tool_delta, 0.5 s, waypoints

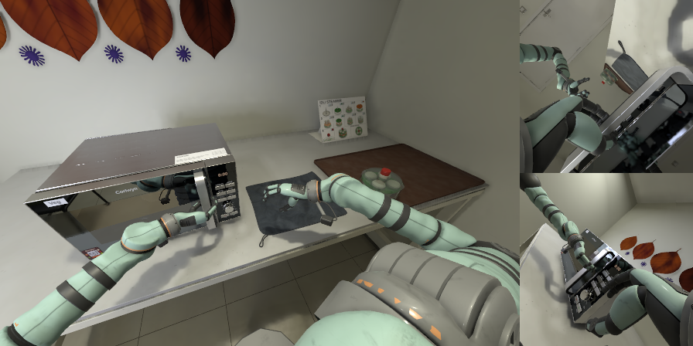R 45 398 377, -50 85 17, -80 -53 27, 48, tips 13 9 105, 18 70 105, 4 70 106. L -171 411 400, 14 7 99, -99 -1 14, 12, tips 13 -30 102, 18 -55 105, 4 -55 104. Base. Head -38 36. Camera 1569, 0 59 80, 100 0 0

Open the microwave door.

R500501500500500500501t499500500i500500500m500500500 L501499490502500500488t500494499i499509498m500504500 B500500500
